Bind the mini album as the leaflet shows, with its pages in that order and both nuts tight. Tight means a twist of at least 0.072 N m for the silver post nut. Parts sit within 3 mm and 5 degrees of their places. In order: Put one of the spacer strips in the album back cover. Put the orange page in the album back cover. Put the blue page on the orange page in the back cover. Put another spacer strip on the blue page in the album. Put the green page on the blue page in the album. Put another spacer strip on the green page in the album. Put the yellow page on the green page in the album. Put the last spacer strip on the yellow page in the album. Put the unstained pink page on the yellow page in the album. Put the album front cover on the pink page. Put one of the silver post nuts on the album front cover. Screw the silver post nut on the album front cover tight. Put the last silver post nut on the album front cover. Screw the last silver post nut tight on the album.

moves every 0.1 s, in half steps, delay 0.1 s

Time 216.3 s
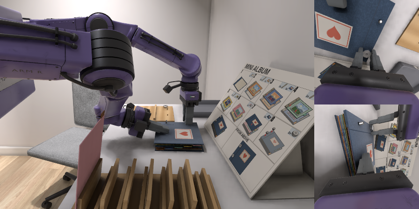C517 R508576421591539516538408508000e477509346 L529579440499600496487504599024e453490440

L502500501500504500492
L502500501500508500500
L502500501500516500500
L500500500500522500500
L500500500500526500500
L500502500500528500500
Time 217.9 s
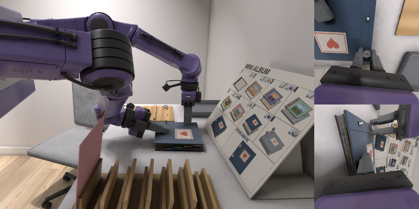C517 R508576421591539516538408508000e477509346 L529579440498600496518504598039e453490441

hold
hold
hold
L502488501
L502474504
L501458508500498500500
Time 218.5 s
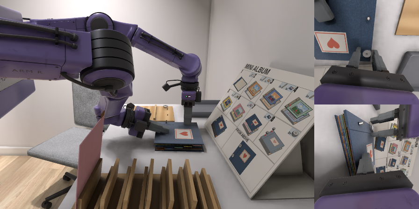C517 R508576421591539516538408508000e477509346 L529577440498600497519504598036e453489441

L498452516500492500500
L492460531500482500500
L487476545502472501500
L482492554502466501500
L484496555500462500500
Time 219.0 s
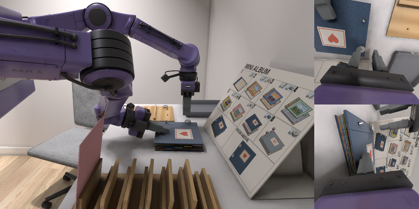C517 R508576421591539516538408508000e477509346 L527570447499600497505503600036e451482443

L484498558500462500500
L486498559500462500500
L483500560499462502500e495490516
L483498560500462500500
L481496558500462500500
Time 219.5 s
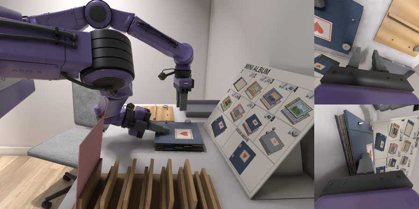C517 R508576421591539516538408508000e477508346 L524570459500600496477504597036e449479448

L480496557500462500500
L481498558500462500500
L481500558500462500500
L483500557502464501500
L483500557502464501500
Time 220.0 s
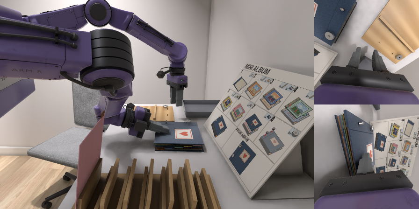C517 R508576421591539516538408508000e477508346 L520569471501600496450504587036e448476452

L483502552500466500500
L483504552500466500500
L485506551500466500500
L486508552500466500500
L486510552500466500500
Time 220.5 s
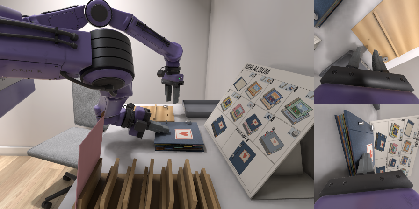C517 R508576421591539516538408508000e477508346 L517570482502600497430503571036e447477457

L486510552500468500500
L486508552500468500500
L486508552500466500500
L487510550500466500500
L489512552502466501500
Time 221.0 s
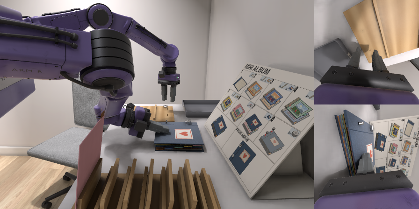C517 R508576421591539516538408508000e477508346 L514572494502600497415504552036e446480462

L489512552502468501500
L489514549500468500500
L489522544500472500500
L491532536500476500500
L496538522501484498500
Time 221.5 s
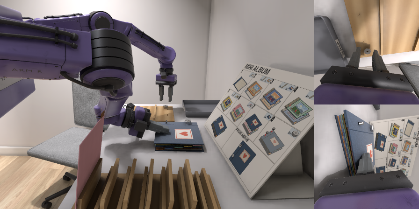C517 R508576421591539516538408508000e477508346 L512576504502600498405503531036e445486466

L499540512
L502538504
L502532501500500500500
L500522500
hold
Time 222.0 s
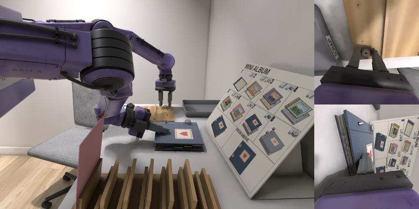C517 R508576421591539516538408508000e477508346 L512584505503600498404503528036e445493467

hold
hold
L503502500
L504502501500500500503
hold
L503502502500500500495
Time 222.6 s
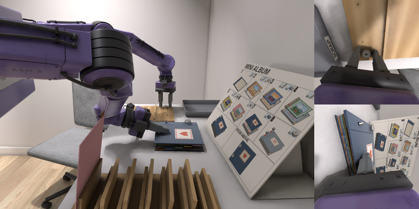C517 R508576421591539516538408508000e477508346 L512584505503600498404503528039e445494468

hold
hold
L500500500
L500500500500500500495
hold
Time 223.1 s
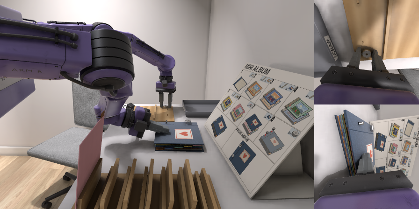C517 R508576421591539516538408508000e477508346 L512584505503600498404503528029e445494468

L500500500500500500495
hold
L500500500500500500495
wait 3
L501490498
L501480498
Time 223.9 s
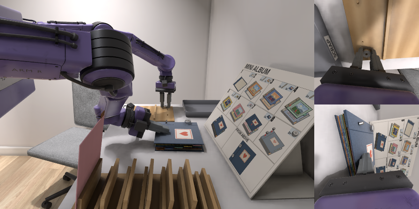C517 R508576421591539516538408508000e477508346 L512584506503600498404503528024e445494468

L501470498
L498468499
L499464492500494500500
L499464484500488500500
L499464472500478500500
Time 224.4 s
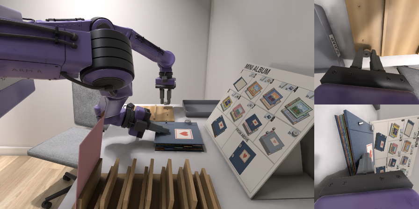C517 R508576421591539516538408508000e477508346 L512578505503600498404504526024e445487466

L497468463502470501500
L497472458500466503500
L499474454499464502500
L497478450499464502500
L498482446500464500500
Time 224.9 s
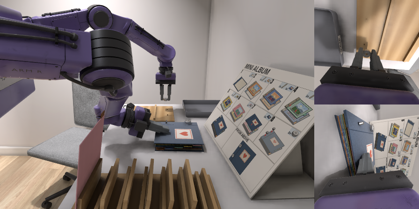C517 R508576421591539516538408508000e477508346 L512571497503600499400503504024e445477460

L497488440500466500500
L498494436500466500500
L497498433500466500500
L497502430500464500500
L498502429500464500500
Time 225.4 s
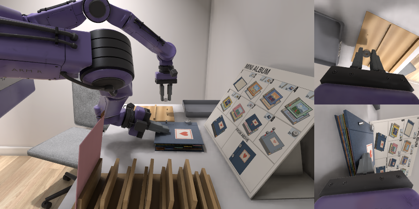C517 R508576421591539516538408508000e477508346 L512569484503600500402504479024e446470450

L498502426499464502500
L499500427499466502500
L499500427500466500500
L500500430500466500500
L498500429500464500500
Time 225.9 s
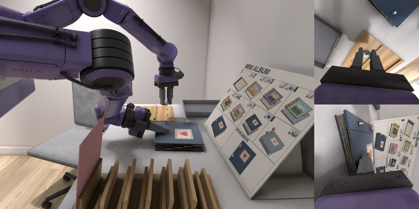C517 R508576421591539516538408508000e477508346 L512570469503600501411504454024e446467439

L497500430500464500500e493488465
L497498430500464500500
L497500430500466500500e491486478
L497500433500466500500e493486480
L499504437499468502500
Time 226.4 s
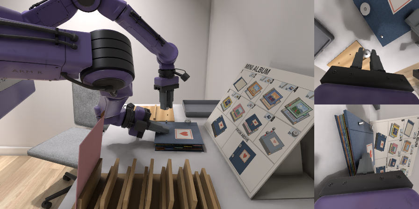C517 R508576421591539516538408508000e477509346 L511569455503600502427504432024e445464432

L498508446497470500500e498494489
L498512459498476499500e499500494
L499516472500480500500
L499516482500484500500
L498516486500486500500
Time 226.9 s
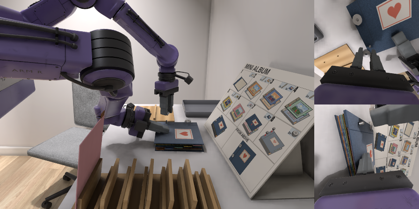C517 R508576421591539516538408508000e477509346 L511572445502600502441503419024e445464430

L498514489500488500500e502502501
L497512490500490500500
L499508494500494500500
hold
hold
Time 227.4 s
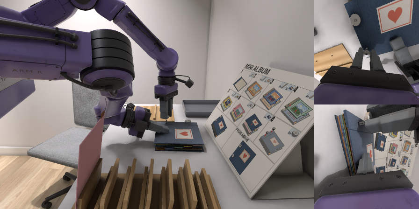C517 R508576421591539516538408508000e477509346 L510574443502600503448503415024e445465430

hold
L501500498
L504502498
L505502496
L504504498
hold
L501504498
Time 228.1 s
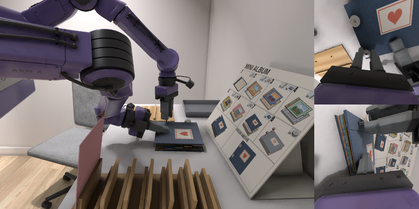C517 R508576421591539516538408508000e477509346 L511575443502600503448503415024e445466430

L501504498
L501506498
L500506500
L500506500
L500506500
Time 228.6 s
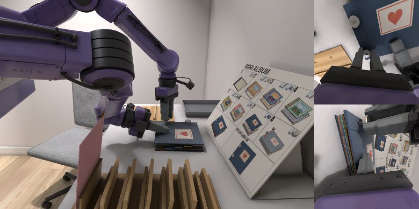C517 R508576421591539516538408508000e477509346 L511576443502600503448503415024e446466430

hold
L498506499
hold
hold
hold
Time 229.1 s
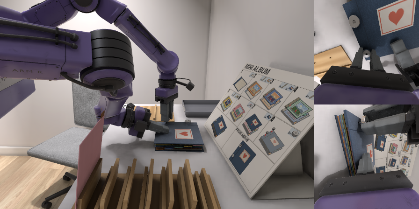C517 R508576421591539516538408508000e477509346 L511576443503600503448504415024e446467430

L500502500
L500504500
L500506500
L500506500
L500506500
L500506500
L500506500
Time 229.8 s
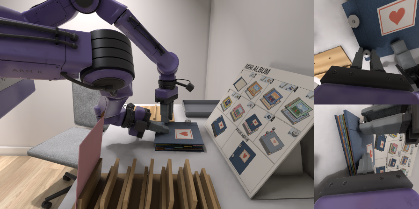C517 R508576421591539516538408508000e477509346 L511577443502600503448504415024e446467430

L498504499
L498504499
hold
L497504500500510500500
L498504499500524500500
L497504500500542500500
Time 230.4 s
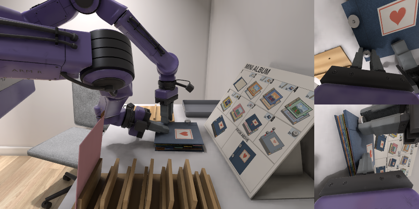C517 R508576421591539516538408508000e477509346 L511578443503600503446504416024e446467430

L497504500499558502500e502498534
L499506502499574502500e501498548
L499506502499590502500
L499506502499608502500
L499506502499620502500
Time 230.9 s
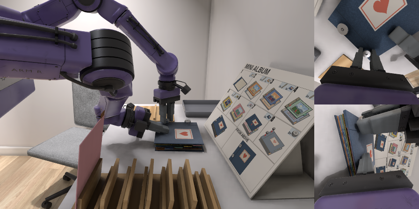C517 R508576421591539516538408508000e477508346 L511578442504600501412504452024e446466438

L499504502500628500500
L500504500500632500500
L502504501500632500500
L502504501499632502500
L502504501499632502500
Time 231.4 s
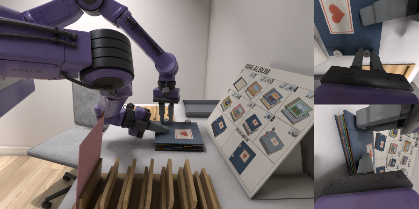C517 R508576421591539516538408508000e477508346 L510578440503600498409503542024e445467447

L502504501499632502500
L502504501500632500500
L502502501500632500500e493520550
L503502500498632499500
L503502500497632500500
